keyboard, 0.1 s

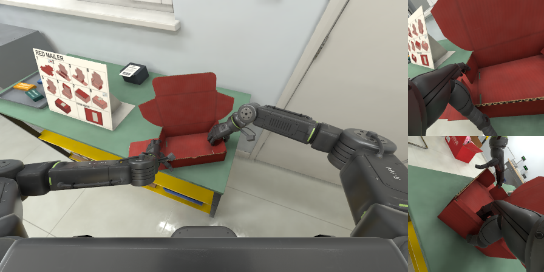R 65 561 364, -1 100 9, -99 0 -14, 32, tips 12 19 104, 18 63 105, 3 63 105, -11 63 102, -23 59 92. L -154 553 296, 31 93 21, 48 4 -88, 81, tips 13 31 89, 18 -109 90, 3 -111 90, -11 -111 88, -26 -105 70. Base. Head 0 54. Camera 1363, 0 81 58, 100 0 0

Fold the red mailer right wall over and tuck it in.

R> d2 x2 thumb 0 2 1 ring 0 -2 0 little 0 -2 0
